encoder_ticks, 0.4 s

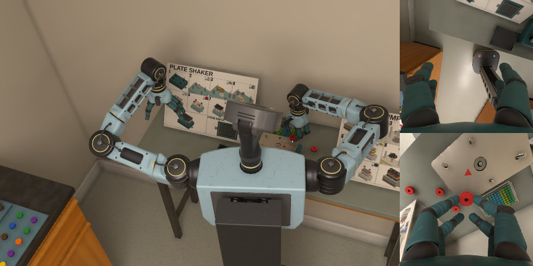R joints 90 40 -99 99 -91 81 -162, 476 -146 121, -1 1 -100, 76 65 0, 21, tips 19 -18 131, 19 19 131, -19 12 129, -19 -12 129. L joints 110 78 -80 113 -73 115 -51, 379 347 345, 0 0 -100, 0 -100 0, 112, tips 19 66 131, 19 -66 131, -19 -66 131, -19 66 131. Torso joints 782. Base. Camera -830 -96 1638, 64 17 -75, 12 -99 -12
3072,2505,919,3178,1014,2966,210,21,19,-18,131,19,19,131,-19,12,129,-19,-12,129,3297,2932,1141,3334,1214,3358,1473,112,19,66,131,19,-66,131,-19,-66,131,-19,66,131,782,0,0,2048

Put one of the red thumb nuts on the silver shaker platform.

3067,2506,914,3183,1000,2957,220,7,19,-15,130,19,12,129,-19,13,129,-19,-12,129,3297,2932,1141,3334,1213,3358,1473,112,19,66,131,19,-66,131,-19,-66,131,-19,66,131,782,0,0,2048
